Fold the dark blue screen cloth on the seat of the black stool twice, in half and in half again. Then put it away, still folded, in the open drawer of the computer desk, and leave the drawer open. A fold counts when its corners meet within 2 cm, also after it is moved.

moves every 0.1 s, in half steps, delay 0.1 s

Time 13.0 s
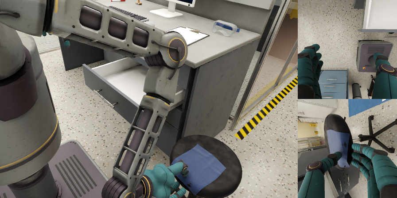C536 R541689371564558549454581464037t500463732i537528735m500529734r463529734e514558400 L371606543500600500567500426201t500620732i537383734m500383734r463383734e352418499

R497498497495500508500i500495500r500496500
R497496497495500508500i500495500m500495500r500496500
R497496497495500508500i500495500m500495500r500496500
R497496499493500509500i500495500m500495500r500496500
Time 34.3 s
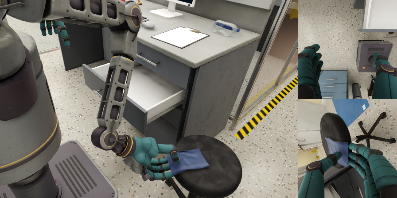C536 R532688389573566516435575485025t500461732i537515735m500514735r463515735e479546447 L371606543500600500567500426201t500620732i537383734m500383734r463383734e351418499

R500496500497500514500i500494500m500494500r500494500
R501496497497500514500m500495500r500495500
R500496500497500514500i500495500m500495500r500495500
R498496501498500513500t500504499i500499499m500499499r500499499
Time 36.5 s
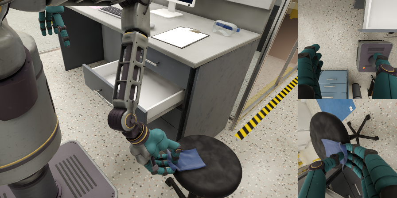C536 R531683389556582512420557482000t500474730i537501733m500503734r463501733e487524447 L371606543500600500567500426201t500620732i537383734m500383734r463383734e351418499

R527448505500500506500e523424487
R534442507498500513500
R540442505497500520500
R543448506496500523500
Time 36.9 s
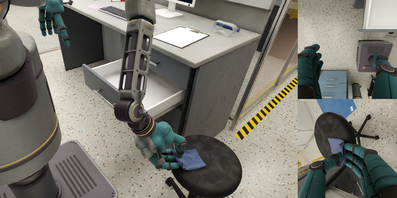C536 R536673390550586511416552481000t500474730i537501733m500503734r463500733e492504443 L371606543500600500567500426201t500620732i537383734m500383734r463383734e351418499

R541460507494500525500
R536470504494500525500
R524480502495500517500
R510490498
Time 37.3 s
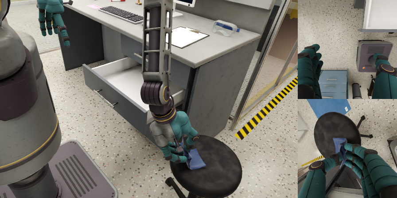C536 R544666392535593508409536480000t500474730i537501733m500503734r463500733e500484431 L371606543500600500567500426201t500620732i537383734m500383734r463383734e351418500

hold
hold
hold
R501498497
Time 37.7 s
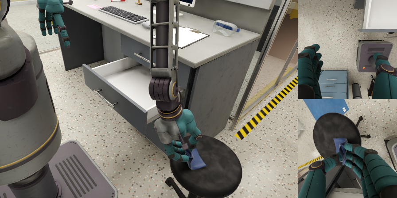C536 R544666392534594507408534479000t500474730i537500733m500503734r463500733e500483430 L371606543500600500567500426201t500620732i537383734m500383734r463383734e351418499

hold
hold
R499498498501500502500
R500506500500500506500
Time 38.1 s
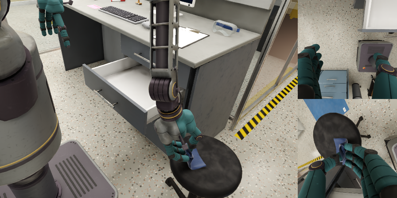C536 R544666392534594507408534479000t500474730i537500733m500503734r463500733e501483430 L371606543500600500567500426201t500620732i537383734m500383734r463383734e351418499

R504512499498500511500
R511512500497500516500
R517506500496500518500
R515500499
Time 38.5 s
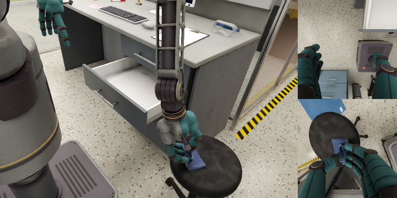C536 R545669392525597505406526479000t500474730i537500733m500503734r463500733e507479420 L371606543500600500567500426201t500620732i537383734m500383734r463383734e351418499

R508496497499500504500
hold
R497496499
hold
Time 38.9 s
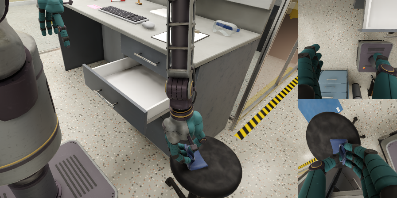C536 R547669392522598504405522479000t500474730i537500733m500503734r463500733e509478416 L371606543500600500567500426201t500620732i537383734m500383734r463383734e351418499

hold
R506500504501500508500
R515502505499500515500
R529498502497500516500
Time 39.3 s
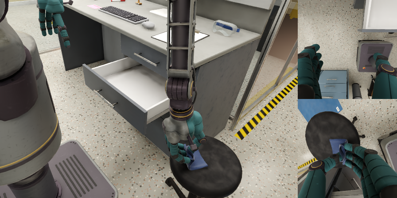C536 R547669392518598504404519479000t500474730i537500733m500503734r463500733e514475408 L371607544500600500567500426201t500620732i537383734m500383734r463383734e351418499

R526500501497500516500
R520502501498500513500
R523498498500500511500
R523498500502500510500
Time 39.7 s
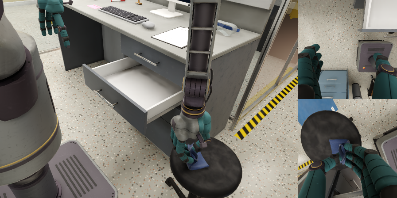C536 R551671393508600500403508478000t500475730i537500733m500503734r463500733e524475381 L371606543500600500567500426201t500620732i537383734m500383734r463383734e351418499

R523500500502500510500
R520504501502500512500e526542395
R523512504502500516500e526566401
R527520505499502520500e524584413
